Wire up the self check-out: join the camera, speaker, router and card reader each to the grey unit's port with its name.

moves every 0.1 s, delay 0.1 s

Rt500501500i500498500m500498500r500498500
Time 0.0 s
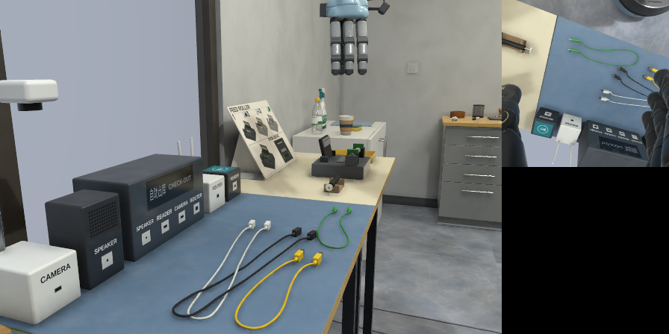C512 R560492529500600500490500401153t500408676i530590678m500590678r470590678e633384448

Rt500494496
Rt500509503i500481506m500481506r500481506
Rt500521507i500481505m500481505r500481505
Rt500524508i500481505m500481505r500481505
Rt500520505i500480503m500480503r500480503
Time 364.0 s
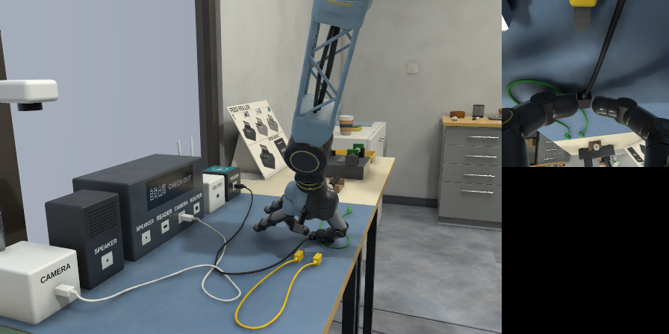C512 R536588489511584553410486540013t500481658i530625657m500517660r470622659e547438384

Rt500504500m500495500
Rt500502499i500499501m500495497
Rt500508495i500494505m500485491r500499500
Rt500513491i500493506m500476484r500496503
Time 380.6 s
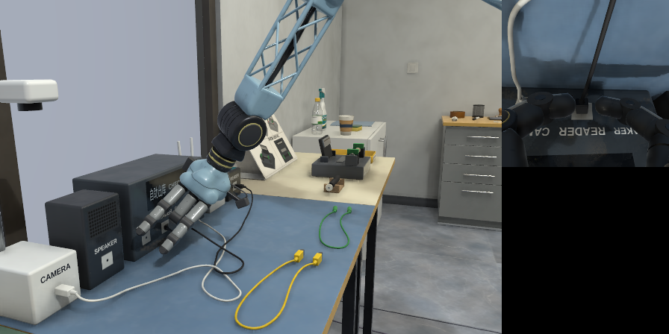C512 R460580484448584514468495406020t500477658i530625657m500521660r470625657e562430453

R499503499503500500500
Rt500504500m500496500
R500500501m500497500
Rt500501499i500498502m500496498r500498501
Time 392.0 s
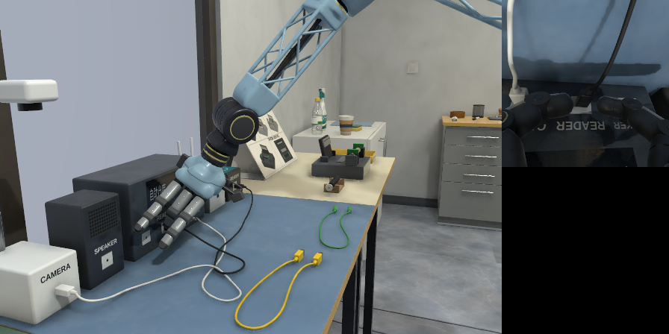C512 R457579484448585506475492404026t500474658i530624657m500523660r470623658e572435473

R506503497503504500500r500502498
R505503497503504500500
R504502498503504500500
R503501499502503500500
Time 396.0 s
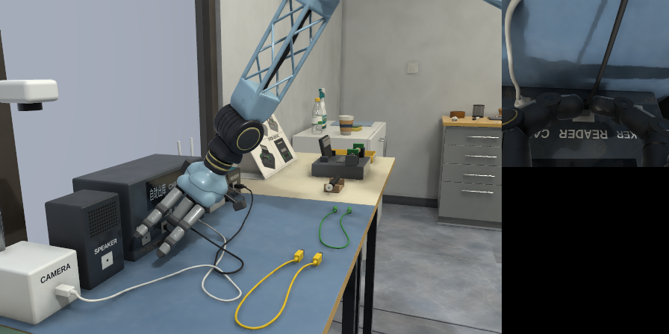C512 R459581484448584516467497406005t500486656i530625657m500514660r470624658e559431449

Rt500494506
Rt500494507
R491500500t500491507m500502500
R493500500t500486507m500506500
R496500500t500481507m500509500
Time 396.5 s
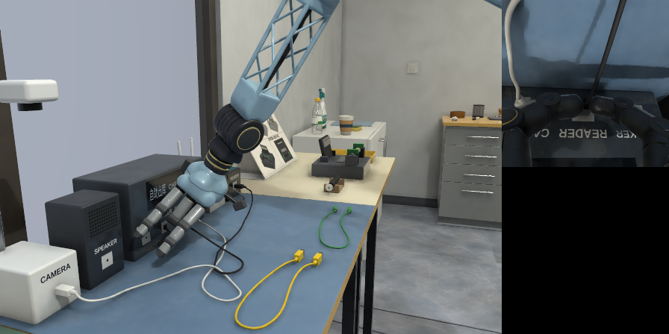C512 R459581483448584516467497406008t500484657i530625657m500516660r470624658e559431448

R499500500t500480506
R501501501t500481506
Rt500486503
R502501500t500503497
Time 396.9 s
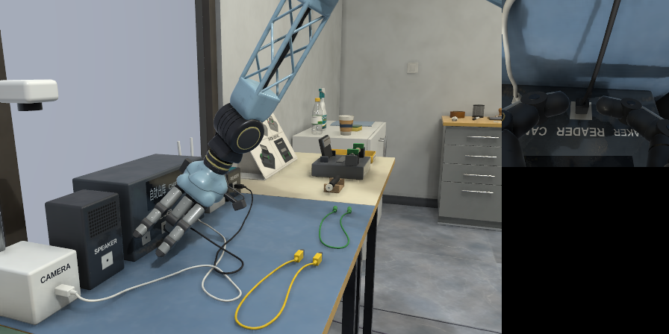C512 R459581484448584515467497406034t500466662i530625657m500523660r470624658e559430448

Rt500508496
Rt500509497
hold
R500501500500499500500t500503499
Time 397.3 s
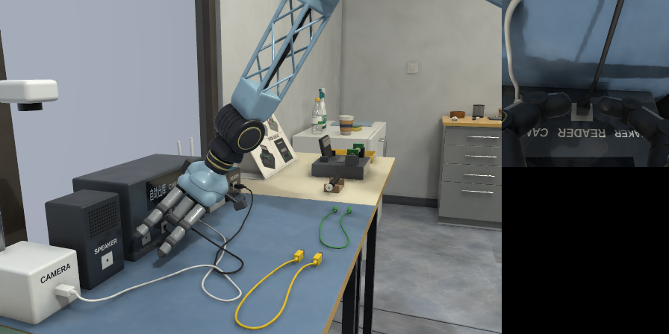C512 R459581483448584515467497406026t500473659i530625657m500523660r470624658e560430448

R499501500500498500500
R497502501499495500500
R496502501499493500500
R495502504499493501500
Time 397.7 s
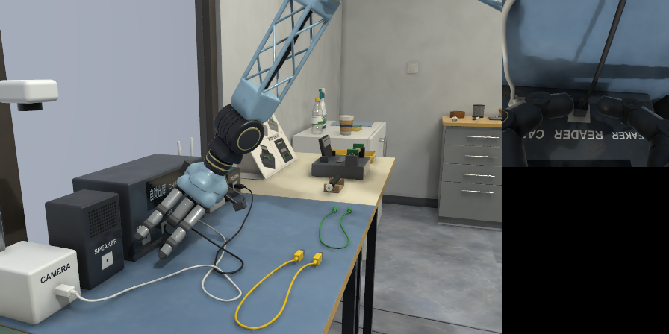C512 R458582484447584512473497404025t500475658i530625657m500523660r470624658e563432457

R492501502499493501500
R492502502499493501500
R493501506499494501500
R494501503
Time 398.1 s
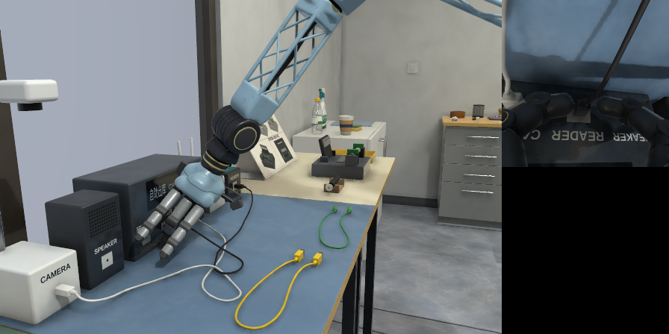C512 R455583485446584506482496402025t500475658i530625657m500523660r470624658e570439474

R495501502499498500500
hold
hold
R499500500500499501500
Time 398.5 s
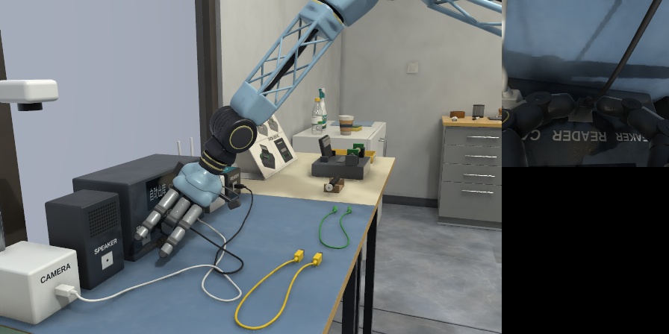C512 R454583485446584505483495402024t500476657i530625657m500523660r470624658e572442479

hold
hold
Rt500500501m500498500
Rt500503501m500495500
Rt500504500
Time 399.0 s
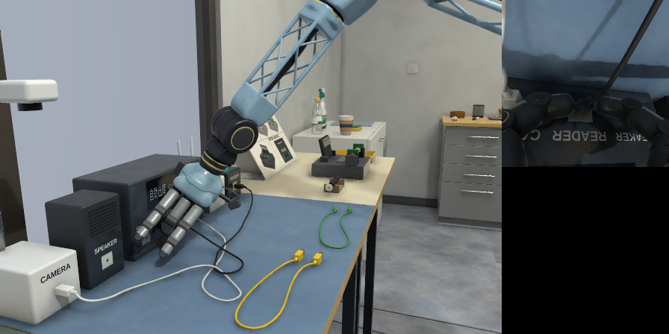C512 R454583485445584505483495402023t500476658i530625657m500522660r470624658e572441478

Rt500504500m500495500
Rt500504500
Rt500499500m500499500
Rt500503498i500497503m500493496r500499501
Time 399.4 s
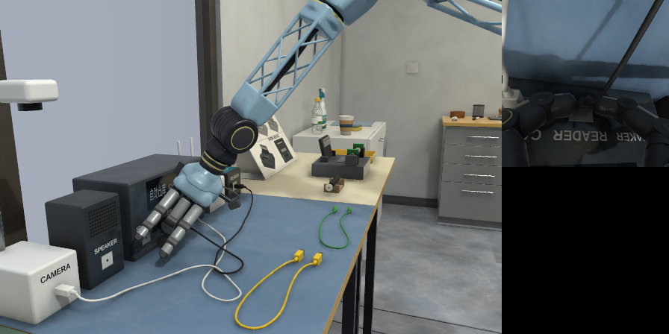C512 R454583485445583505483495402016t500479658i530625657m500518660r470624658e572441479

Rt500507495i500493506m500485492r500495504
Rt500510494i500493506m500483490r500491507
Ri500492506m500485492r500492507
Rt500510495i500492506r500492506
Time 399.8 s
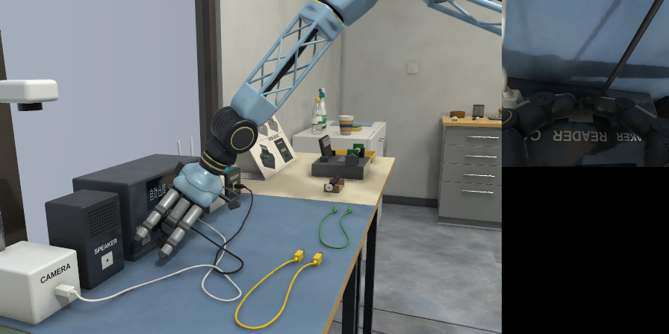C512 R454583485445584505483495402013t500479657i530618662m500515659r470617663e572442479

Rt500509496i500492506m500487494r500492505
Rt500508496i500492505m500488495r500492505
Rt500507497i500492505m500490496r500492505
Ri500492505m500491496r500492505
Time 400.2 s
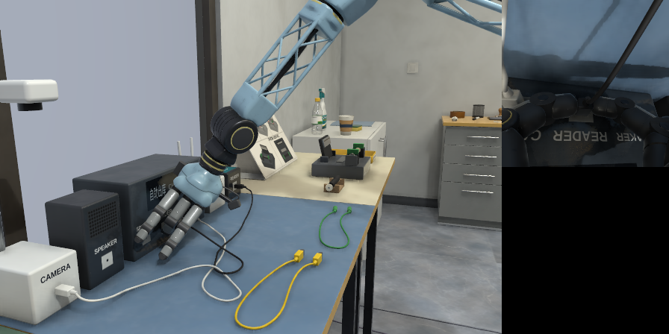C512 R454583485445584505483495401013t500480658i530609669m500515659r470608670e572442479

Rt500506497i500492505m500492496r500492504
Rt500505497i500493504m500493497
Rt500505498i500496502m500494498r500495502
R500500499t500504498r500494503
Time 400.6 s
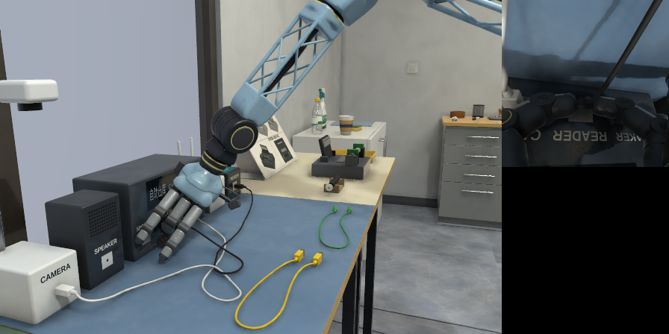C512 R454583485445584505484495401013t500479658i530600675m500515659r470601673e572442479

Ri500498500m500495498r500494503
R501501499
R501501499i500497501
R502501499i500497501
Rm500496498
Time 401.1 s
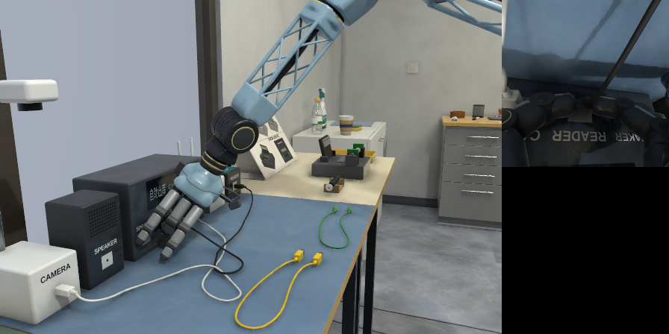C512 R454583485445583505484495401014t500479658i530597675m500515660r470598675e572442479

R502500499
hold
Ri500501500
R501500499
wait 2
Ri500512493r500512493
hold
Ri500512493r500512493
